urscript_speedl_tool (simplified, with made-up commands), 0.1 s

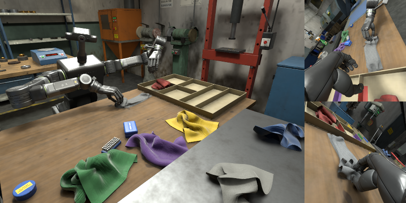R -214 453 979, 37 93 3, 93 -37 7, 2, tips 17 45 120, 21 62 126, 4 61 124, -13 57 122, -28 58 110. L 0 319 1187, 1 98 -19, 41 17 90, 46, tips 14 -16 124, 21 -77 125, 4 -77 125, -12 -78 122, -28 -80 109. Base. Camera 1272, -1 42 91, 100 2 0

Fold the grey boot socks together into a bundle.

right: speedl(in_tool([0.013, 0.049, -0.042, 0.20, 0.11, -0.15]), a=5)
right: rq_move(255)
right: set_thumb([0.000, 0.000, 0.000])
right: set_index([0.000, 0.000, 0.000])
right: set_middle([0.000, 0.000, 0.000])
right: set_ring([0.000, 0.000, 0.000])
right: set_little([0.000, 0.000, 0.000])
left: speedl(in_tool([-0.004, 0.002, 0.003, 0.00, 0.00, 0.00]), a=5)
left: rq_move(132)
left: set_thumb([0.000, 0.000, 0.000])
left: set_index([0.000, 0.000, 0.000])
left: set_middle([0.000, 0.000, 0.000])
left: set_ring([0.000, 0.000, 0.000])
left: set_little([0.000, 0.000, 0.000])
set_base([0.000, 0.000, 0.00])
